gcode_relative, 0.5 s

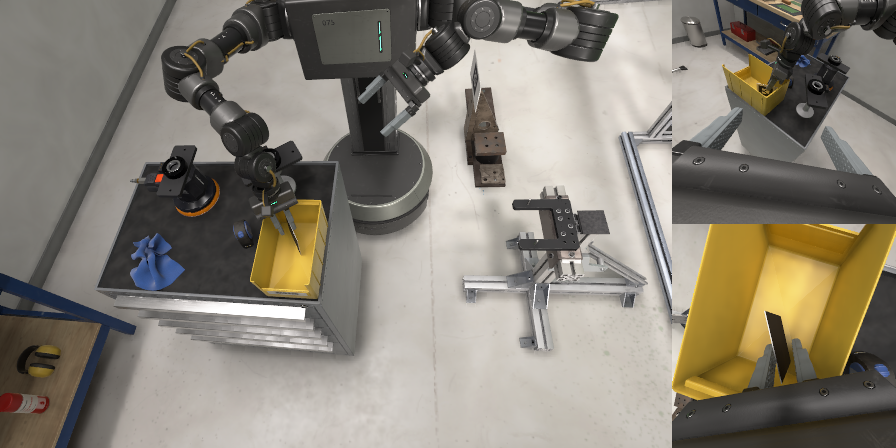R 666 -152 875, 29 16 -94, 51 -86 1, 24. L 463 86 1079, 43 -75 -50, -87 -50 0, 110. Camera 1118 170 1772, -45 -18 -87, -11 98 -15

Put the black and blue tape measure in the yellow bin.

T1 G91 G1 X-5.0 Y-2.8 Z30.0
